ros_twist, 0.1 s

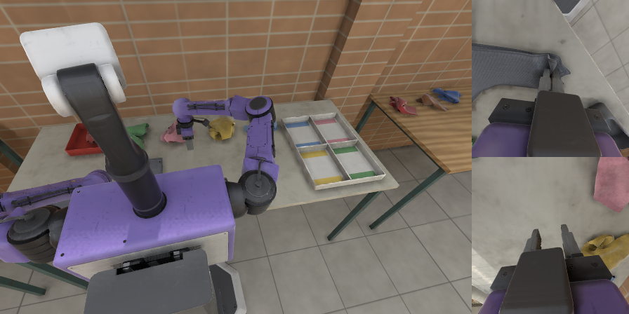R 540 -91 913, 0 0 -100, 100 -3 0, 43. L 296 229 817, -5 -4 -100, -56 83 0, 6. Base. Camera -209 -112 1667, 63 -18 -76, -23 -97 3

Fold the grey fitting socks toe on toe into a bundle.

right_twist: {linear: {x: 0.009, y: 0.000, z: -0.007}, angular: {x: 0.00, y: 0.00, z: 0.00}}
right_gripper: {position: 0.043}
left_twist: {linear: {x: 0.000, y: 0.000, z: 0.000}, angular: {x: 0.00, y: 0.00, z: 0.00}}
left_gripper: {position: 0.009}
cmd_vel: {linear: {x: 0.000, y: 0.000}, angular: {z: 0.00}}
